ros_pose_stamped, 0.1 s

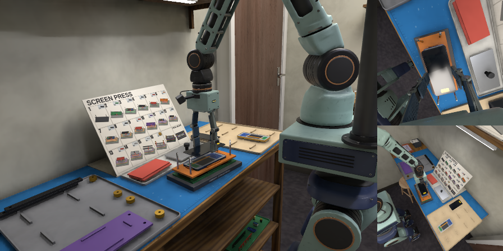R 378 95 108, -1 -1 -100, 99 -14 -1, 67. Base. Camera -134 818 430, 60 -75 -28, -79 -61 -5
pose: {position: {x: 0.3782, y: 0.0953, z: 0.1075}, orientation: {x: 0.755, y: 0.656, z: -0.005, w: 0.000}}
gripper: {position: 0.0665}
base: {forward: 0.0000, left: 0.0000, turn_left: 0.000}

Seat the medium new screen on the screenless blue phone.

pose: {position: {x: 0.3775, y: 0.0962, z: 0.0871}, orientation: {x: 0.754, y: 0.656, z: -0.001, w: -0.002}}
gripper: {position: 0.0589}
